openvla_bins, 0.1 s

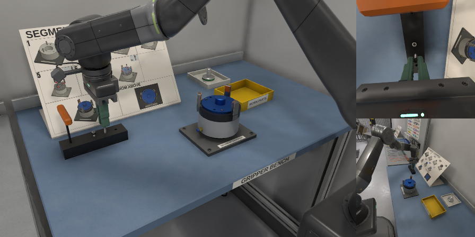R -193 5 755, -1 86 51, -54 -43 72, 9. Base. Camera 459, 1 -86 -51

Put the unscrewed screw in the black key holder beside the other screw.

127 131 130 128 128 128 0 128 128 128
